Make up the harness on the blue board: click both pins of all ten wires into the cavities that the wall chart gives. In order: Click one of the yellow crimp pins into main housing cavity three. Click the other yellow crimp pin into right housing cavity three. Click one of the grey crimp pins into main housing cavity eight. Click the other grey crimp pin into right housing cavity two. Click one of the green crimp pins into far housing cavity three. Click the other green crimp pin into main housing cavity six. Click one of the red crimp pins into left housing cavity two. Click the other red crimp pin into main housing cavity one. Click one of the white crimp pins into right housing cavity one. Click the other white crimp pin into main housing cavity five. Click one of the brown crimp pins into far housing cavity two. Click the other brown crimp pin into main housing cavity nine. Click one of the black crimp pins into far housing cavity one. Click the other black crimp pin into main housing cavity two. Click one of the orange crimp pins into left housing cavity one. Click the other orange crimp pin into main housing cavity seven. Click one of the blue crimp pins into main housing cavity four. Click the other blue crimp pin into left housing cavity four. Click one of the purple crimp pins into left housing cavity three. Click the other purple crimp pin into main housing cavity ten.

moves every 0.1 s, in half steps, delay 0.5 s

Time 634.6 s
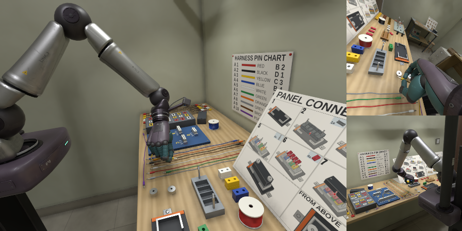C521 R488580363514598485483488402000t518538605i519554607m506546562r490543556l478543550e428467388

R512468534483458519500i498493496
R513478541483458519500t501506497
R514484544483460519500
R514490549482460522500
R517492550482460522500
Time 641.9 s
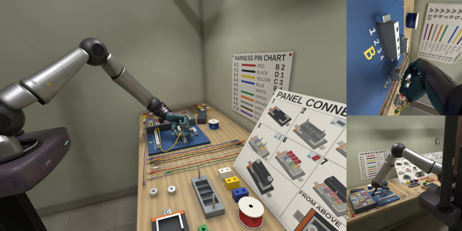C521 R503588413515557419598500518000t518537606i519554608m506545563r490543556l478542550e426487411

R498502501i503484489
R499502503
R500504504
R498504505
R495504504
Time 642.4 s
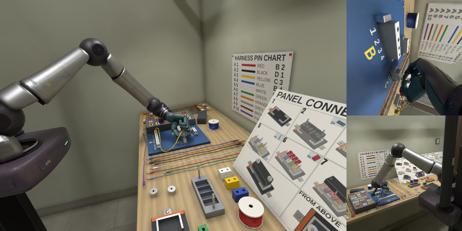C521 R503589413515557419598500518000t517538606i519554608m506545563r490543556l478542550e426488411

hold
R495502498
R496502497
hold
R499504498
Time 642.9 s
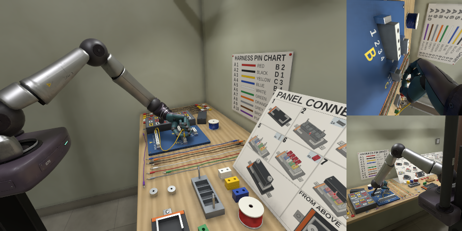C521 R503589414514557419598500518000t517538606i519554608m506545563r490543555l478542550e426488411

R497504499
hold
Rt504516489i504484487
hold
hold
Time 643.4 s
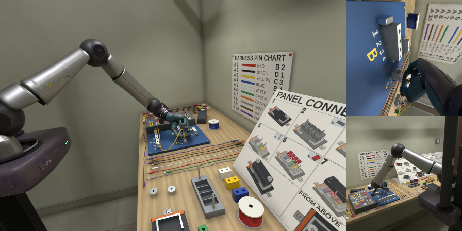C521 R503589414515557419598500518000t518538606i519555609m506545563r490543556l478542550e426488411

hold
R497500499t502508495i502491494
R497496499t500500501i500499500
R500486496503500501500t500498500i500502500
R502474495505500502500t500495500i499504500
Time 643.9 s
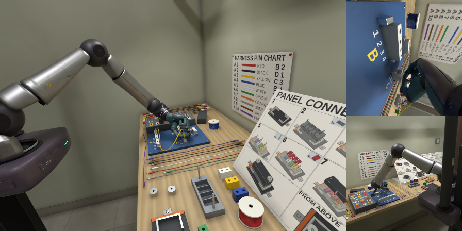C521 R503589414515557419598500518000t517538606i519555608m506545563r490543555l478542550e426488411

R504464489509500500500t500495501i499505500
R506466488509500500500t500496500
R505474491t500499500i500503499m500499505r500499502l500499501
Rm500500506r500498506l501498505
R499494498m500500506r500499505l501499504
Rt500504500i500495500m500500507r500499508l501499508
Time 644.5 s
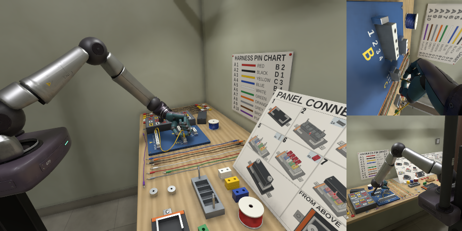C521 R503587414514559420598501518001t517535606i518557609m506545563r490543555l478542550e426487410

Ri500495500m500499506
R499500498t500504500
Ri501495500
Ri500495500
Rt500501501i500495500
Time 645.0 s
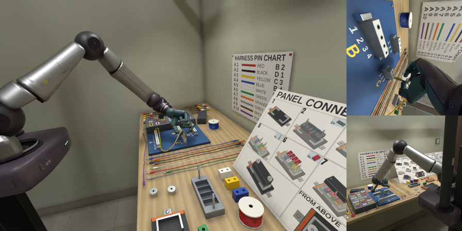C521 R504584413514561422598500518004t517533606i518561608m506544569r490541561l478540555e425482408

Rt500502500i500495499
Rt500504500i501495498
Ri501495498
Rt501502500
Rt501505497i501494496m500500499r500500499l500500499
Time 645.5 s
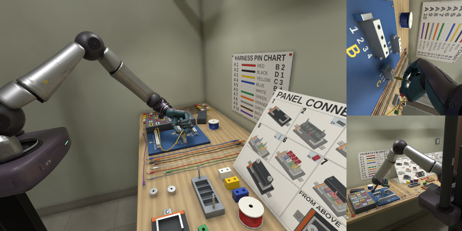C521 R504584413514561422598500518000t517538606i519553608m506543574r490541566l479539560e425482408

Rt502509495i502491494m500500497r500500497l500500497
Rt502511493i503489492l501500497
Rt501509495i502491494m500500497r500500497
R497502499t501511494i502490493m500500497r500500497l501501498
R496508497t502513493i503488492m500500497l500500498e507506497
